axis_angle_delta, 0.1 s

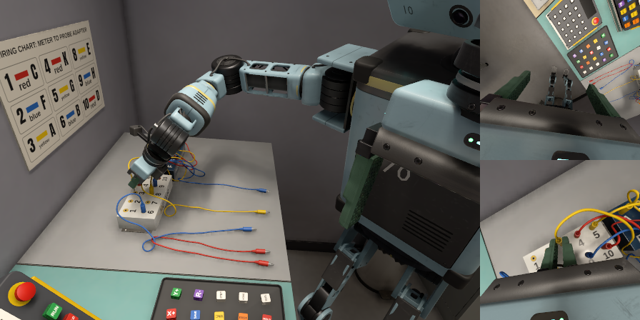R 487 -538 87, 31 -49 -82, -84 -54 0, 11. L 486 115 416, 0 -1 -100, 0 -100 1, 110. Base. Camera 696 134 587, -56 -63 -53, -77 63 7

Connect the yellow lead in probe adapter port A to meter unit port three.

right position: -0.1 0.1 -0.1; gripper: 0.0
left position: 0.0 0.0 0.0
base: 0.0 0.0 0.0
